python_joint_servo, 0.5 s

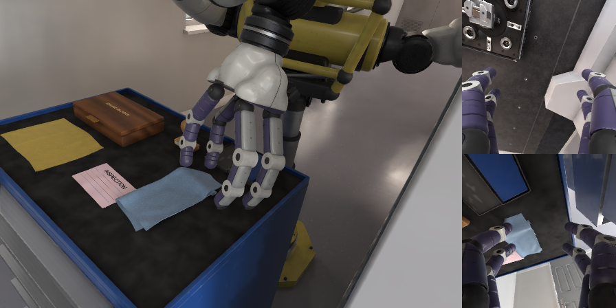R joints 117 3 -108 75 100 -81 16, 818 25 68, 32 -11 -94, 59 80 11, 126, tips 30 -76 235, 29 75 235, -29 75 235, -29 -76 235. L joints 2 114 3 87 -66 95 -92, 517 867 134, 0 0 -100, 0 -100 0, 202, tips 29 117 235, 29 -117 234, -29 -117 234, -29 117 234. Torso joints 547. Camera 1250 206 417, -79 -29 -54, -40 91 10
right.servo_j([2.041, 0.057, -1.888, 1.302, 1.751, -1.415, 0.272])
right.gripper.move(0.126)
right.move_thumb(0.030, -0.076, 0.235)
right.move_index(0.029, 0.075, 0.235)
right.move_middle(-0.029, 0.075, 0.235)
right.move_ring(-0.029, -0.076, 0.235)
left.servo_j([0.032, 1.987, 0.045, 1.522, -1.158, 1.662, -1.597])
left.gripper.move(0.202)
left.move_thumb(0.029, 0.117, 0.235)
left.move_index(0.029, -0.117, 0.234)
left.move_middle(-0.029, -0.117, 0.234)
left.move_ring(-0.029, 0.117, 0.234)
torso.move(0.547)

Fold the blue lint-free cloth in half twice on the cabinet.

right.servo_j([2.017, 0.029, -1.885, 1.179, 1.817, -1.458, 0.436])
right.gripper.move(0.130)
right.move_thumb(0.030, -0.078, 0.235)
right.move_index(0.029, 0.078, 0.235)
right.move_middle(-0.029, 0.078, 0.235)
right.move_ring(-0.029, -0.078, 0.235)
left.servo_j([0.033, 1.985, 0.044, 1.524, -1.160, 1.661, -1.596])
torso.move(0.549)
